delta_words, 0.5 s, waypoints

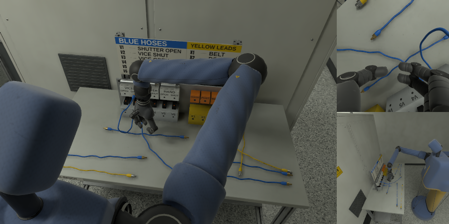R -113 969 859, 0 100 1, -68 -1 73, 22, tips 0 -23 159, 15 22 160, -15 22 160. Base. Camera 1073, 0 71 71, 100 0 0

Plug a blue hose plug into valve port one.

R right 2 down 36 near 90 cw 38 close 1t500500500i500501501m500499500 B500500500
